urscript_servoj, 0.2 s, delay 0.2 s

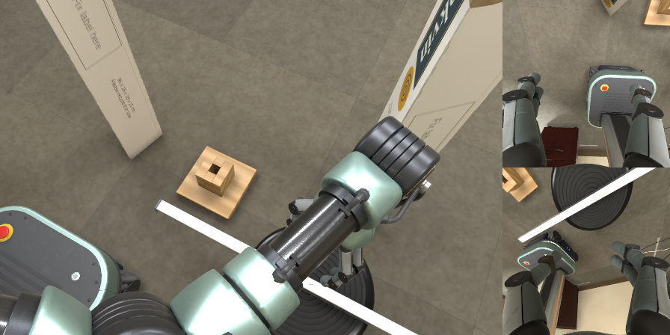R joints 14 57 67 57 -109 96, 366 -602 643, -28 13 -95, -41 -91 -1, 75, tips 0 -47 145, 12 45 147, -12 45 147. L joints -13 0 127 0 -114 90, 329 237 589, 0 0 -100, 0 -100 0, 126, tips 0 75 145, 12 -74 147, -12 -74 147. Torso joints 493. Camera 192 -593 1243, 38 21 -90, 47 -88 -1
servoj([0.2426, 0.9947, 1.1696, 0.9866, -1.9006, 1.6695]) # right
rq_move(104) # right
set_thumb([0.000, -0.047, 0.145]) # right
set_index([0.012, 0.045, 0.147]) # right
set_middle([-0.012, 0.045, 0.147]) # right
servoj([-0.2240, 0.0001, 2.2136, -0.0005, -1.9899, 1.5706]) # left
rq_move(0) # left
set_thumb([0.000, 0.075, 0.145]) # left
set_index([0.012, -0.074, 0.147]) # left
set_middle([-0.012, -0.074, 0.147]) # left
set_torso([0.493])

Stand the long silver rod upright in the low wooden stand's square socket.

servoj([0.3986, 1.0223, 0.8079, 1.1056, -1.8420, 2.1272]) # right
set_index([0.012, 0.046, 0.147]) # right
set_middle([-0.012, 0.046, 0.147]) # right
